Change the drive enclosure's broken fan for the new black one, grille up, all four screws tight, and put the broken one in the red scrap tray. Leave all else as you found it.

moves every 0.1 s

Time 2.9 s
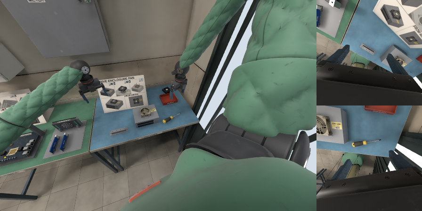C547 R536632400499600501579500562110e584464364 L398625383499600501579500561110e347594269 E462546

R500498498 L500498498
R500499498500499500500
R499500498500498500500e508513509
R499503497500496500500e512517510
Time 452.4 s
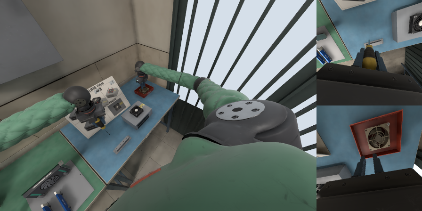C550 R465671449499600499558501581022e576615387 L422633326500600502591499542029e330590239 E462550

R495507540
R495507539
R495508537
R495510529
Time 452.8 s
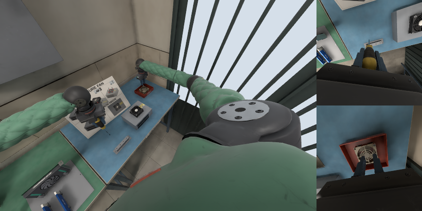C550 R463675466499600499558501581022e564613390 L422633325500600502591499542029e330590239 E462550

R497513517
R499512508
R500508501
R500505498
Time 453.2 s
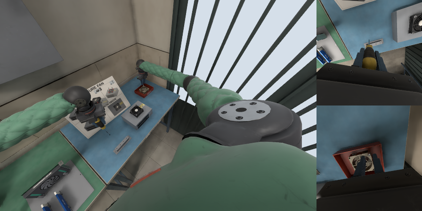C551 R462681471499600500558501581022e560614390 L422633325500600502591499542029e331590238 E462550

hold
hold
hold
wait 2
R500497499
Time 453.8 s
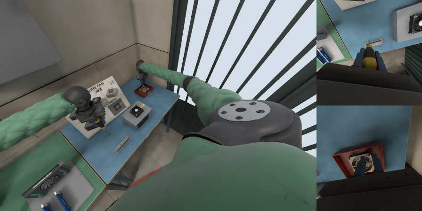C550 R462682471499600500558500581022e560614389 L422633325500600502591499542029e331590239 E462550

hold
hold
R499498498
R499500498
R500502499
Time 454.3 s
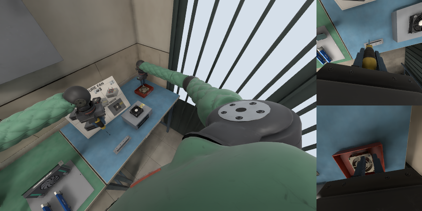C550 R462682471499600500558500581022e559614389 L422633325500600502591499542029e331590239 E462550

R500504499
R500505499
R500505499
R501504499
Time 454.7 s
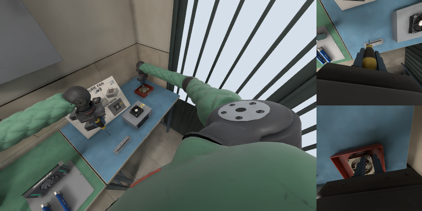C550 R462685472499600500558500581022e558615389 L422633325500600502591499542029e331590239 E462550

R501502498
R500500498
R500499498
R500498498500500500494
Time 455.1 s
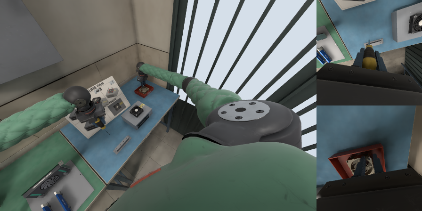C550 R462686472499600500558500581022e558616389 L422633325500600502591499542029e331590239 E462550

hold
R500498499
R500498499501500500494
hold
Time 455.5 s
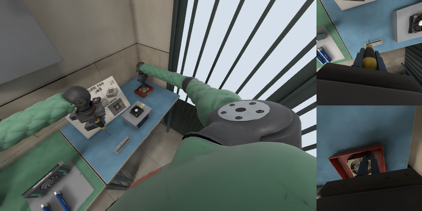C550 R462686472499600501558500581010e558616389 L422633325500600502591499542029e331590239 E462550

R500498498500500499497
hold
R500498498500500500500
hold
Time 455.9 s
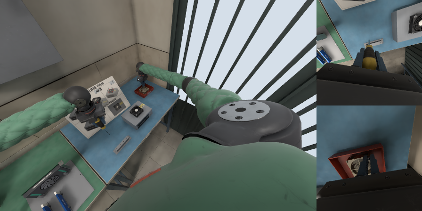C550 R462686472500600501558500581008e558616389 L422633325500600502591499542029e331590239 E462550

R500498499500500500497
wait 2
R500498498
hold
R500497498
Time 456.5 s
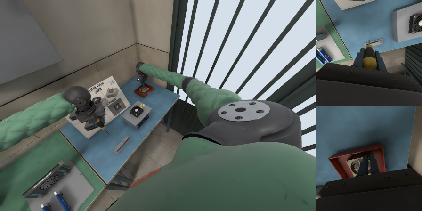C550 R462686472500600500558500581008e558616389 L422633325500600502591499542029e331590239 E462550

R500496499
R500494499
R500492499
R500491498
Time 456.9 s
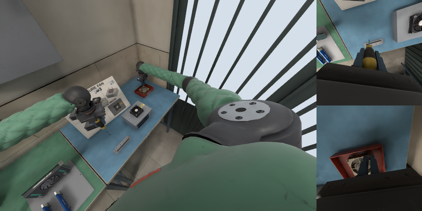C550 R462684472500600500558500581008e558615389 L422633325500600502591499542029e331590239 E462550

R500490498
R500489498
R500488499
R500489498
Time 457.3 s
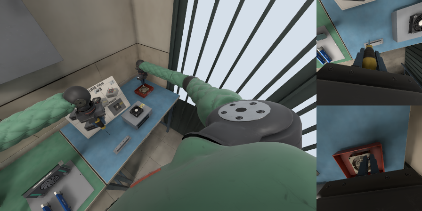C550 R462680472500600500558500581008e559614390 L422633325500600502591499542029e331590239 E462550

R500489498
R500488499
R500488499
R500490498
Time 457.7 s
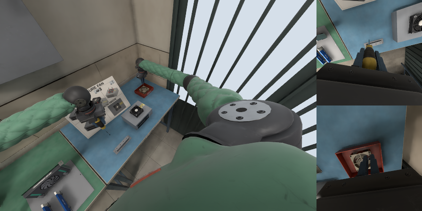C550 R462676472500600500558500581008e560613390 L422633325500600502591499542029e331590239 E462550

R500491498
hold
hold
hold
hold
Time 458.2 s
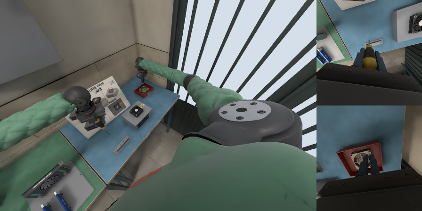C550 R462675472500600500558500581008e560612390 L422633325500600502591499542029e331590239 E462550

R500497496e491498502
R500495492
R501493487
R501492482
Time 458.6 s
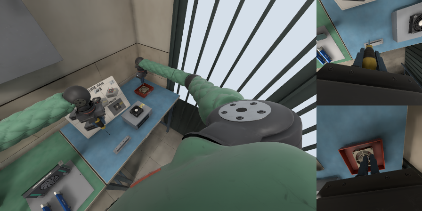C550 R462673468500600501558500581008e563612390 L422633325500600502591499542029e331590239 E462550

R501490476
R501488470
R502487466
R503487463
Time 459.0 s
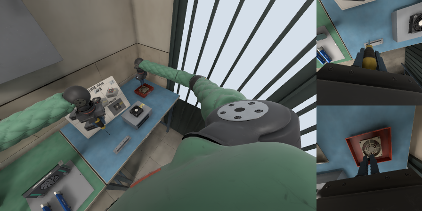C550 R463669456500600501558500581008e570613389 L422633325500600502591499542029e330590239 E462550

R501486462
R502485462
R501485463
R502485462
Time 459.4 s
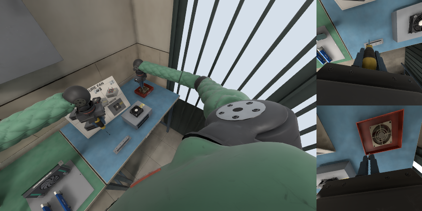C550 R463664440499600501558500581008e578613387 L422633325500600502591499542029e330590239 E462550

R502486461e508500497
R502486462
R502486462
R501488462
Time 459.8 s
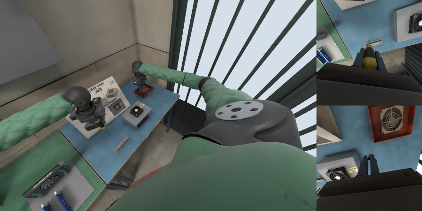C550 R464659424499600501558500581008e584613386 L422633326500600502591499542029e330590239 E462550

R502490461
R504493461
R505496461
R505498460
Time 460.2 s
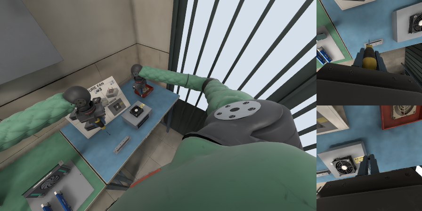C550 R466657408499600501558500581008e589614383 L422633326500600502591499542029e330590239 E462550

R505499460500500500500
R506500460
R506500461
R506500461
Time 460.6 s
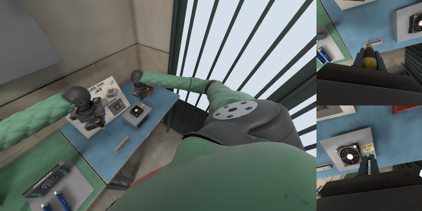C550 R468657392499600501558499581008e594616381 L422633326500600502591499542029e330590239 E462550

R504500465e502504497
R503502470
R503504476
R502505483
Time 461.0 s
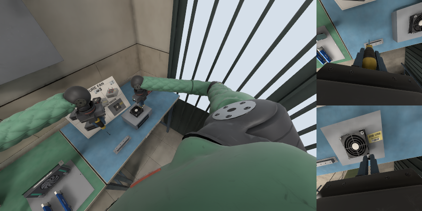C550 R470659381499600501558499581008e596617379 L422633326500600502591499542029e330590239 E462550

R501505492
R500505496
hold
R500500499
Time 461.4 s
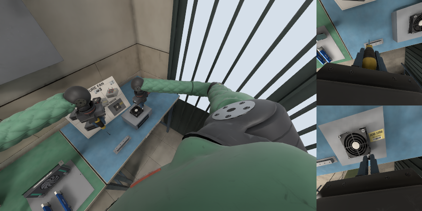C550 R470661380499600501558500581008e596618378 L422633326500600502591499542029e330590239 E462550

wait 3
R500499498
hold
R499500498
R499500498
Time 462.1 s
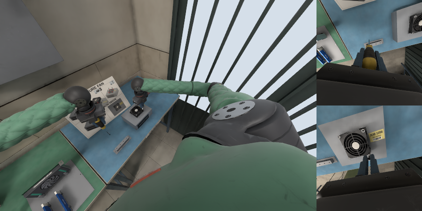C550 R470662380499600501558500581008e596618378 L422633326500600502591499542029e330590239 E462550

hold
R500499499
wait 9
R500499498
hold
hold
R500500499
hold
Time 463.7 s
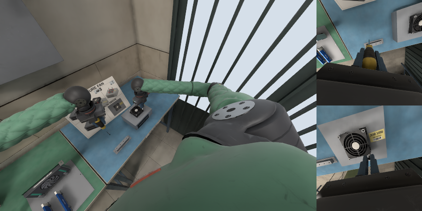C550 R470662380499600501558500581008e596618378 L422633326500600502591499542029e330590239 E462550

R500501499
R499501499
R500501498
R500502498
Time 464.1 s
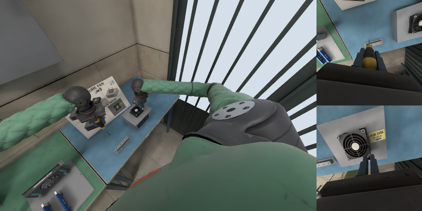C550 R470663380499600501558500581008e596619378 L422633326500600502591499542029e330590239 E462550

R500502499
R500503499
R500503499
R499503498
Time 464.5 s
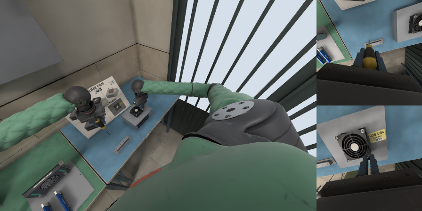C550 R470665380499600501558500581008e596619378 L422633326500600502591499542029e330590239 E462550

R499503498
R500503498
R501503499
R501503499
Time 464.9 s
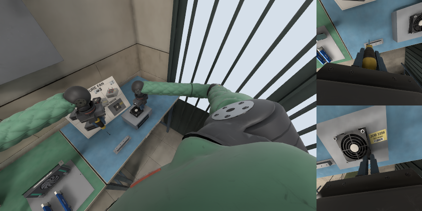C550 R470667380499600501558500581008e596620377 L422633326500600502591499542029e330590239 E462550

R500503499
R500502498
hold
R500499499
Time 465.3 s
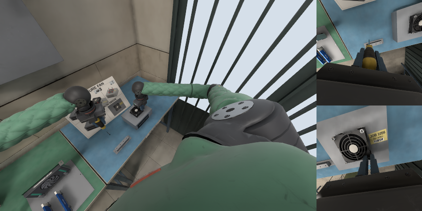C550 R470669380499600501558500581008e596620377 L422633326500600502591499542029e330590239 E462550

hold
hold
R500498499500500500516
hold
hold
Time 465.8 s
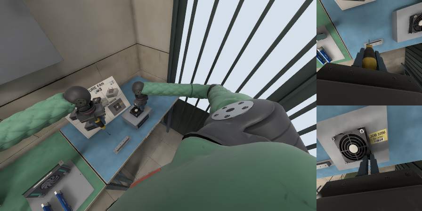C550 R470669380499600500558500581009e596620377 L422633326500600502591499542029e330590239 E462550

hold
hold
hold
R499497498
R499494498
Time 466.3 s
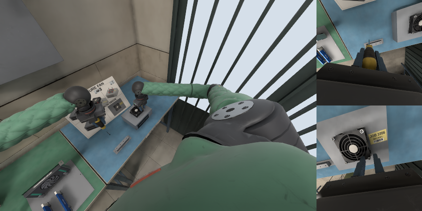C550 R470669380499600500558500581024e596620377 L422633326500600502591499542029e330590239 E462550

R500489499
R501483499
R501482501500498501500
R501486504500494502500
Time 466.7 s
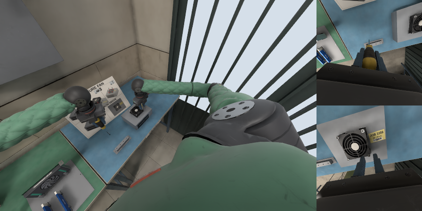C550 R470663380499600500557500582024e597618378 L422633326500600502591499542029e330590239 E462550

R503492507500489503500
R504495509500486504500
R504496510499485505540
R504497510499485505540
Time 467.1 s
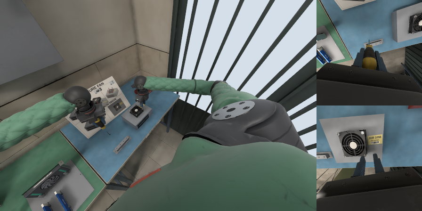C550 R472661384493600499541504591024e601614378 L422633326500600502591499542029e330590239 E462550

R505497510499484505540
R504496511500484505521
R504496511500484505500 L500498499
R504497511499484505500 L502498501500499500500
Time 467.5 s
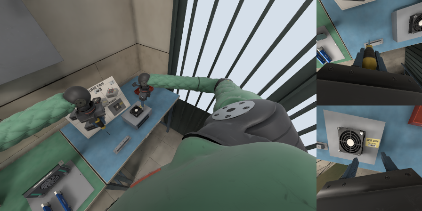C550 R474660389487599496518507598066e606610378 L421633326500600502591499542029e330590239 E462550

R505497510499484505500 L505497504500497500500
R505497510500484505500 L508496507500495500500
R505496511500484505500 L511495511500494500500
R505496510499484505500 L515495514500492500500
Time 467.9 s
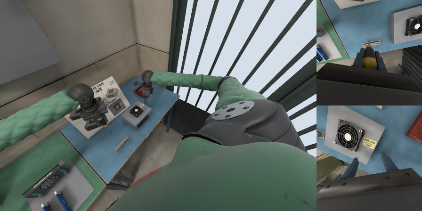C550 R476660394481598491493508599066e610606378 L425632330500600502588499548029e332591244 E462550

R505496510499484505500 L517494517500491500500
R505496511499484505500 L518493518500490500500
R504496511500484505500 L518493518501490500500
R504496510500484505500 L518493518501490500500
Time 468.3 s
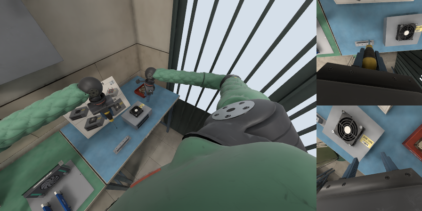C550 R478659399477596484469508595066e612603377 L432630338500600501580499560029e338592255 E462550

R505496510499484505500 L518493519500490500500
R505496510499484505500 L519493519500490500500
R505496510500485505500 L518495518500490500500
R505496510500485505500 L518496516501490500500e515494526
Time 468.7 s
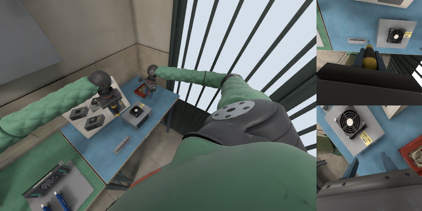C550 R480658404474594477447506584066e614602377 L440628346500600501570500572029e345593266 E462550

R505496510499484505500e495500504 L518498515501490500500e511482526
R505496509499484505500 L517498515501490500500e512483524
R505495509500485505500 L517499517500490500500
R504496507500487504500 L517499516500490500500
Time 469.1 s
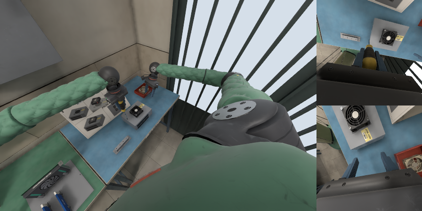C551 R482657409473592470428502570066e613600378 L447628354499600501558500581029e349587275 E462550

R504497506500489503500 L517500516500490500500
R503497504500492502500 L517499515501490500500
R502497503500494502500 L518499515501490500500e518502519
R501497501500496501500 L516499514501491500500
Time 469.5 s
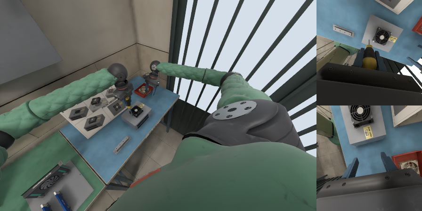C551 R484656412474590466420499559066e613600378 L454629361499600501545500589029e356589283 E462550

R501498500500498501500 L512501513500493499500
L508504509500494499500
L504504504
L501504500
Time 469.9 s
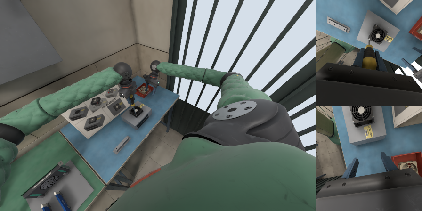C551 R484656412474590465418499558066e612600378 L458631366499600501538499593029e360590286 E462550

L500503498
hold
hold
hold
hold
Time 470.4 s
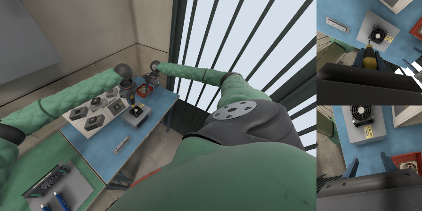C551 R484656412474590465419499558066e612600378 L458632366499600501538499593029e361591286 E462550

hold
L499500498
L499501498
L499503498
L500503498
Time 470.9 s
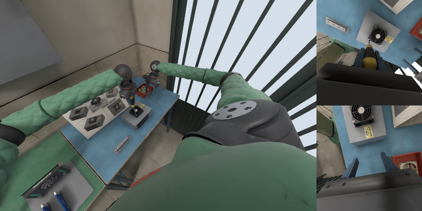C551 R484656412474590465419499558066e612600378 L458633366499600501538499593029e361592286 E462550

L500503498
L500502498
L501502499500499501500
hold
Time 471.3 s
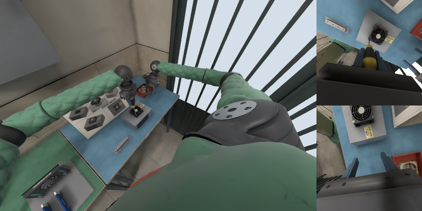C550 R484656412474590465419499558066e612600378 L458634366499600501538499593029e361592286 E462550

hold
hold
hold
L499501498
